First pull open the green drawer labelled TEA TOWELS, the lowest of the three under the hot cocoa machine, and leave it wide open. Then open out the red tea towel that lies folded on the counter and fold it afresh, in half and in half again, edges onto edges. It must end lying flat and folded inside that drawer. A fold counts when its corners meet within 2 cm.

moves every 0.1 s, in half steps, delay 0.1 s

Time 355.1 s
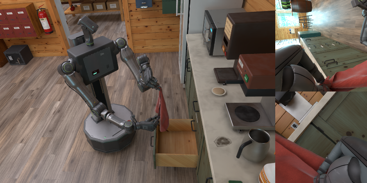C539 R510800535565510575575499434000t518549649i519565650m508553575r489549568l474549561e387793562 L514733546574559468542496591000t518455649i520438650m508446575r488449566l474450560e487774613

R487464462475474517500 L492498532491502506500
R486458458471472518500r500501499 L493500536491502508500
R487456456467476517500 L491504540494502509500
R489454453464478515500 L492510544496500513500
R493452452462482513500t502519494 L491514549499500515500
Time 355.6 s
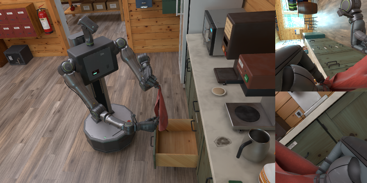C539 R507795529552528581585497447000t518549649i519565650m508553574r488551566l474550560e389786550 L513733551571560464543502590000t518455649i520438650m508446575r488449566l474450560e491776618

R497448452460484514500 L492520552499500515500
R501446453458488512500 L494528554499500516500
R504442456455490511500 L496536556499500518500
R507440462454490507500 L500544555499500518500
R510440466452490505500 L502552555497502519500
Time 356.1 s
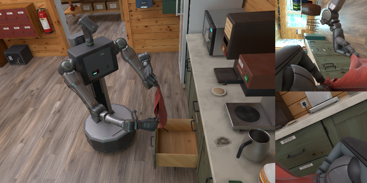C539 R506786519540555574590491458000t517550649i519566651m508553574r488551566l474550560e395774538 L512739562564568463543508590000t518455649i520438650m508446575r488449566l474450560e500779633

R513438471452490503500 L504560552497502519500
R516440475453490501500 L505566548494504520500
R517442481455492500500 L504572542492504520500
R515446485459492498500 L505578536492502520500
R515448491462494495500 L503584528489500518500
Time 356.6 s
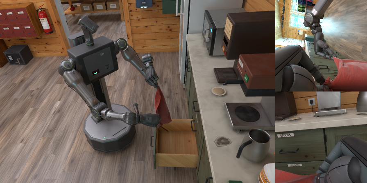C539 R509776512534576556593481468000t517550649i519566651m508553574r488551566l474550560e400766534 L512751571555574460543517589000t518455649i520438650m508446575r488449566l474450560e503787656

R511454494466496494500 L502586520489498516500
R509460496470498493500 L500586512487498517500
R506466499476500492500 L497578507489498514500
R504476499482500493500 L497562505490498510500
R502484500489500494500 L496542503
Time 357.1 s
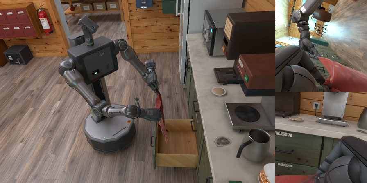C539 R512768510536584539593472475000t517550649i519566651m508553574r488551566l474550560e402764535 L513768574546576455539528588000t518455649i520438650m508446575r488449566l474450560e493797673

R500490500 L498522502496498503500
hold
L498502500
hold
hold
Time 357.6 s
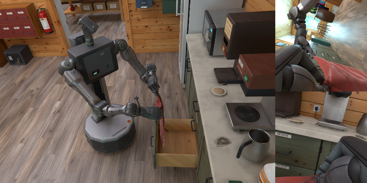C539 R512767510538585536592469476000t517550649i519566651m508553574r488551566l474550560e402764536 L513772574545576454538530587000t518455649i520438650m508446575r488449566l474450560e490799676

hold
hold
R496498501 L495496497
hold
L493496497
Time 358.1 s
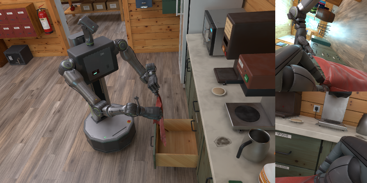C539 R512767510538585536592469476000t517550649i519566651m508553574r488551566l474550560e402764536 L513772574545576454538530587000t518455649i520438650m508446575r488449566l474450560e490799675

hold
R496498501
hold
L498498500
hold
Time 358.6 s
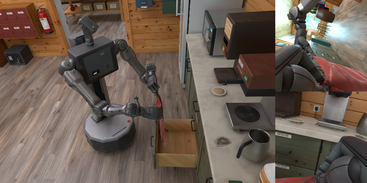C539 R512767510538585536592469476000t517550649i519566651m508553574r488551566l474550560e402764536 L512772574545576454538530587000t518455649i520438650m508446575r488449566l474450560e489799674

hold
hold
hold
hold
hold
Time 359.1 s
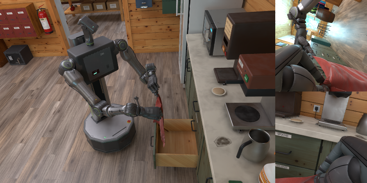C539 R512767510538585536592469476000t517550649i519566651m508553574r488551566l474550560e402764536 L512772574545576454538530587000t518455649i520438650m508446575r488449566l474450560e489799674

hold
hold
hold
hold
hold
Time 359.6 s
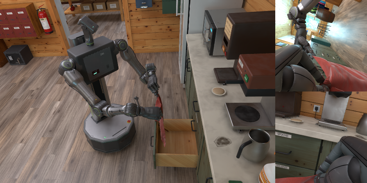C539 R512767510538585536592469476000t517550649i519566651m508553574r488551566l474550560e402764536 L512772574545576454538530587000t518455649i520438650m508446575r488449566l474450560e489799674

hold
hold
hold
hold
hold
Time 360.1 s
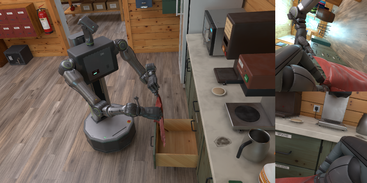C539 R512767510538585536592469476000t517550649i519566651m508553574r488551566l474550560e402764536 L512772574545576454538530587000t518455649i520438650m508446575r488449566l474450560e489799674

hold
hold
hold
hold
hold
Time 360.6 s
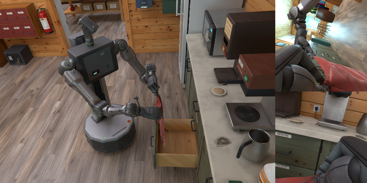C539 R512767510538585536592469476000t517550649i519566651m508553574r488551566l474550560e402764536 L512772574545576454538530587000t518455649i520438650m508446575r488449566l474450560e489799674

hold
hold
hold
R496494501498500500500 L498504500496498503500
R498490502 L498514500493494505500
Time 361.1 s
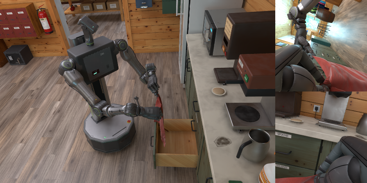C539 R512767510538585536592469476000t517550649i519566651m508553574r488551566l474550560e402764536 L512772574545576454538530587000t518455649i520438650m508446575r488449566l474450560e489799674

R499484504496500499500 L498530498488488510500
R499480506493500497500 L499542496483482516500
R499476506491500498500 L498554492477478521500
R500472508489500498500 L497562486474476523500
R500468510489502498500 L498568480474474525500
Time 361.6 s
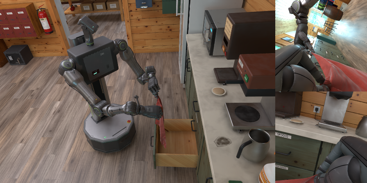C539 R512764511539586533592467477000t517550649i519566651m508553574r488551566l474550560e403764536 L512779572543576451526542587000t518455649i520438650m508446575r488449566l474450560e477805679

R500464512489502496500 L497572472475474527500
R501462514489504496500 L497574462477472527500
R501460514487506496500 L495574450477472529500
R501458518487508496500 L494574438477474529500
R501458518487510496500 L492570428477474531500
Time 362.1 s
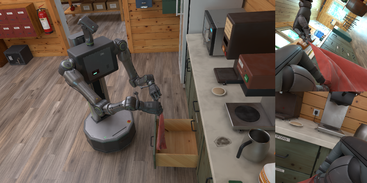C539 R513759512541587527591464478000t517550649i519566651m508553574r488551566l474550560e405764538 L512792567538575446504557582000t518455649i520438650m508446575r488449566l474450560e459810678

R500460520487510496500 L493566420480476532500
R499462518487508496500 L496558415480476532500
R499464518487508496500 L497546409480478534500
R499468516487506496500 L496538405478480535500
R499472516487506498500 L498528405478480533500
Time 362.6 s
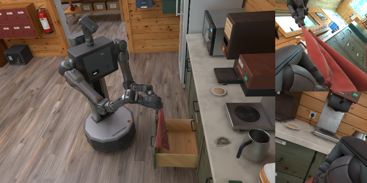C539 R514751516545588516588460476000t517550649i519566651m508553574r488551566l474550560e408765544 L511805550530575441476566571000t518455649i520438650m508446575r488449566l474450560e444811663

R499476515487506498500 L499522411479482530500
R498480513489504498500 L498514425484486525500
R498486509 L498508445487490519500
R497492507496502499500 L498500466
hold
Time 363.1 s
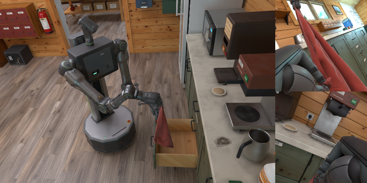C539 R514747517546588508587457476000t517550649i519566651m508553574r488551566l474550560e410766547 L511809534523572434457568560000t517455649i520438650m508446575r488449566l474450560e442809653

L499496494498498502500
hold
hold
hold
hold
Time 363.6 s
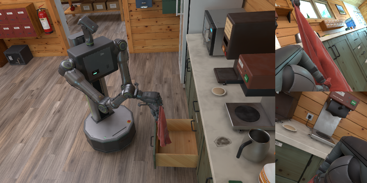C539 R514747518546588507587457476000t517550649i519566651m508553574r488551566l474550560e410766547 L511810533522572434455568558000t517455649i520438650m508446575r488449566l474450560e442809652

hold
hold
L498498500
hold
hold
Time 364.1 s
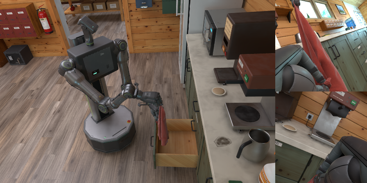C539 R514747518546588507587457476000t517550649i519566651m508553574r488551566l474550560e410766547 L511809533522572434455568558000t517455649i520438650m508446575r488449566l474450560e442809652

hold
hold
hold
hold
hold
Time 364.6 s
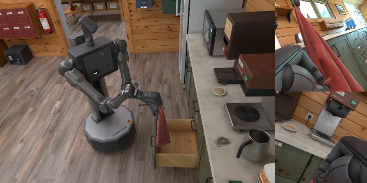C539 R514747518546588507587457476000t517550649i519566651m508553574r488551566l474550560e410766547 L511810533522572434455568558000t517455649i520438650m508446575r488449566l474450560e442809652

hold
hold
hold
hold
hold
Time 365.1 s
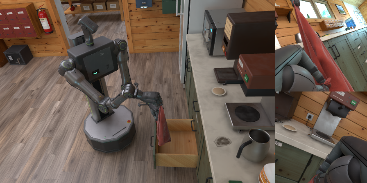C539 R514747518546588507587457476000t517550649i519566651m508553574r488551566l474550560e410766547 L511810533522572434455568558000t517455649i520438650m508446575r488449566l474450560e442809652

hold
hold
hold
hold
hold
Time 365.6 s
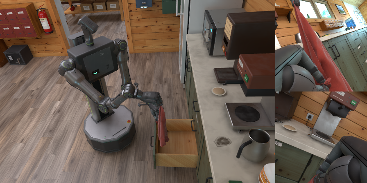C539 R514747518546588507587457476000t517550649i519566651m508553574r488551566l474550560e410766547 L511810533522572434455568558000t517455649i520438650m508446575r488449566l474450560e442809652

hold
hold
hold
hold
hold
